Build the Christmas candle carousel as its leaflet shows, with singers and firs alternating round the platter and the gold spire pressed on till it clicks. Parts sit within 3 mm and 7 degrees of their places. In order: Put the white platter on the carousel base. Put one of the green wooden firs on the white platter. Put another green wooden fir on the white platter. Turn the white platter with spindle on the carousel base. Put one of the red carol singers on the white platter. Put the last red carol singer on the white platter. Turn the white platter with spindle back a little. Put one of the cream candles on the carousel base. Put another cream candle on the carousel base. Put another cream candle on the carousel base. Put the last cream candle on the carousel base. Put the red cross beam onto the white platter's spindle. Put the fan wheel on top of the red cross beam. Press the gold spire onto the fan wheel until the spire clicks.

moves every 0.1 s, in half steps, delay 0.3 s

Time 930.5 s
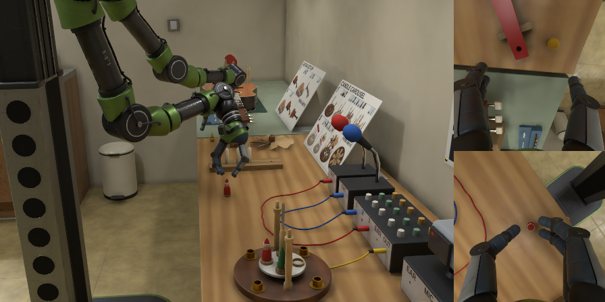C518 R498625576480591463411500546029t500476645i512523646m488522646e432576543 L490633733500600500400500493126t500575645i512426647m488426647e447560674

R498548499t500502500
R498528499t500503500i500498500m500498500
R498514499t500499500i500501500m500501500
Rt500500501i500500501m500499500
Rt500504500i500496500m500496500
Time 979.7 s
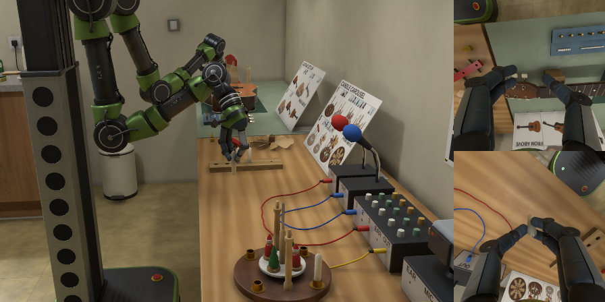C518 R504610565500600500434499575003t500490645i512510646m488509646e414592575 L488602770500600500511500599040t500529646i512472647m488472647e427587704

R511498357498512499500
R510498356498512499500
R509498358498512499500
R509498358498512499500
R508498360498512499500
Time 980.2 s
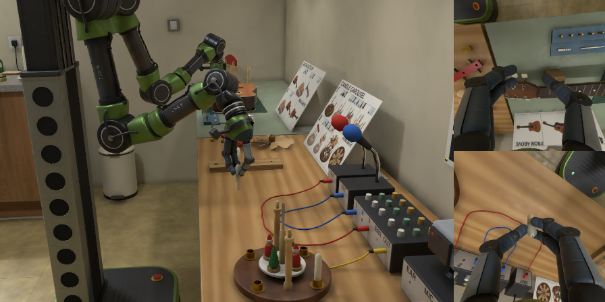C518 R506610536500600500440499580003t500490645i512510646m488509646e420592572 L488602770500600500511500599040t500529646i512472647m488472647e427587704

R509498358498510499500
R509498358498510499500
R509498358498512499500
R509496358498512499500
R508496360498512499500
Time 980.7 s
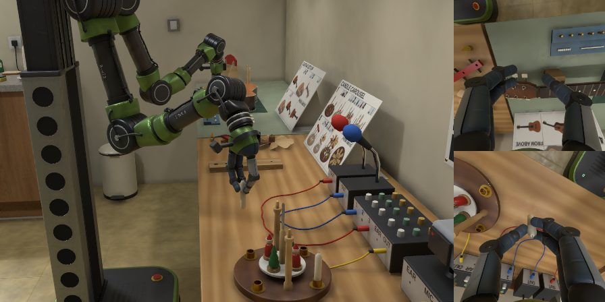C518 R508610507500600501447499585003t500490645i512510646m488509646e430590563 L488602770500600500511500599040t500529646i512472647m488472647e427587704

R508496360498512499500
R508496360498512499500
R509498361498510499500
R507500364498510499500
R507508373498510499500
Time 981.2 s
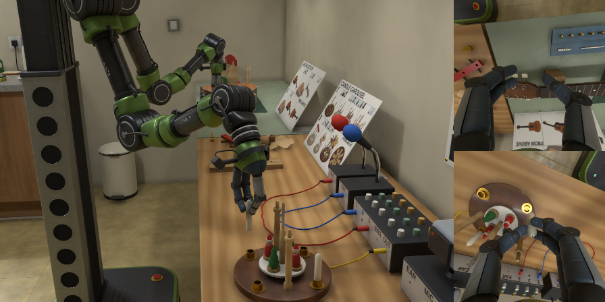C518 R510610478500600501454499589003t500490645i512510646m488509646e440584549 L488602769500600500511500599040t500529646i512472647m488472647e427587704

R505526397498508499500
R503546426498506499500
R500554459
R501548482498502499500
R502532497
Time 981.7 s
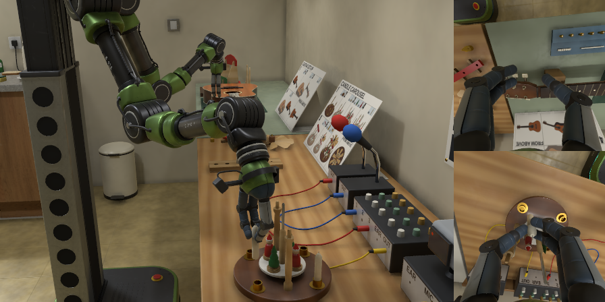C518 R512613452500600501460499592003t500490645i512510646m488509646e448573532 L488602769500600500511500599040t500529646i512472647m488472647e427587704

hold
hold
hold
hold
hold
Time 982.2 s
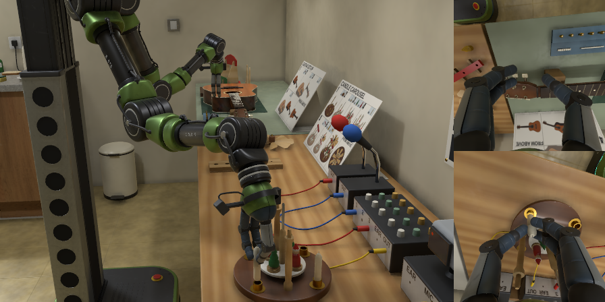C518 R512620448500600500462500592003t500490645i512510646m488509646e449571529 L488602769500600500511500599040t500529646i512472647m488472647e427587704

hold
hold
hold
R498496503
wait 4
R498502499503500502500
R499506497506500501500
R499510497506500501500
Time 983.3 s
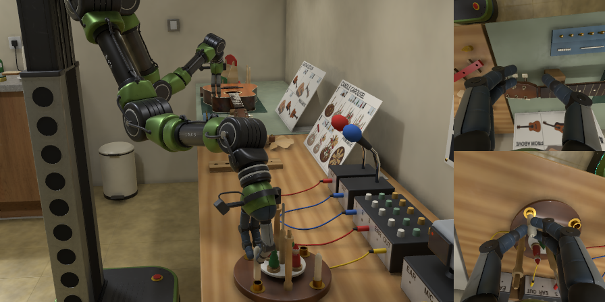C518 R513620449500600500461500592003t500490645i512510646m488509646e449571530 L488602769500600500511500599040t500529646i512472647m488472647e427587704

R498512499
R499512502
R499510502
R499512502
R497512501
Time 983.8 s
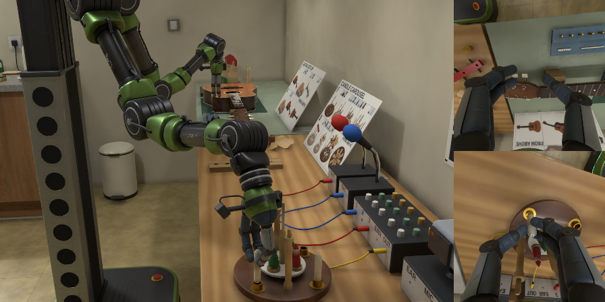C518 R513622448499600503461497592003t500490645i512510646m488509646e450570528 L488602769500600500511500599040t500529646i512472647m488472647e427587704

R497512501
R497510501
hold
hold
R499500502
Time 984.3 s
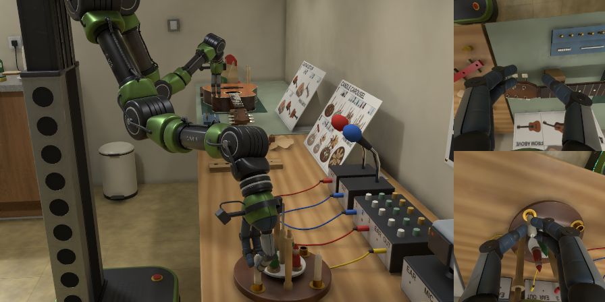C518 R513625448499600503461497592003t500490645i512510646m488509646e450570528 L488602769500600500511500599040t500529646i512472647m488472647e427587704

hold
hold
hold
hold
Rt500503499i500497499m500498499
